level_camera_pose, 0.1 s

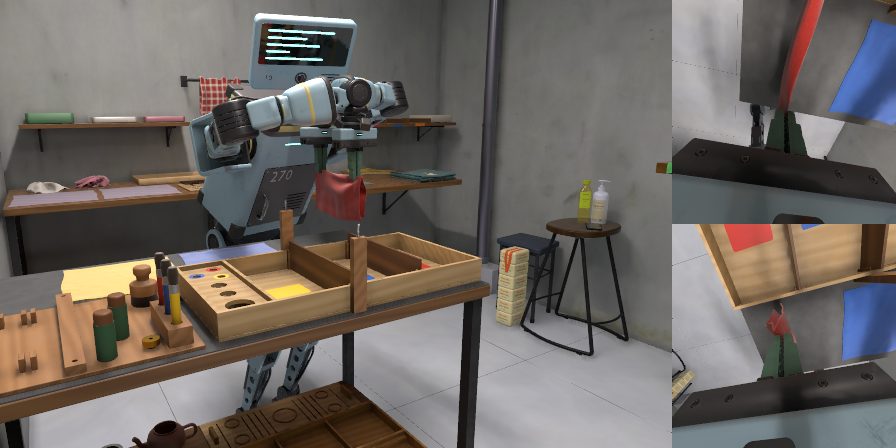R 48 159 1326, 0 100 0, -87 0 -49, 3. L -46 159 1489, 0 100 0, -87 0 -49, 3. Base. Camera 377, 0 21 98, 100 1 0
R512540581500600500413500451003 L489540622500600500413500451003 B500500500

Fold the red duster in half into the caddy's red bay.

R512540581500600500413500451001 L489540622500600500413500451001 B509500502
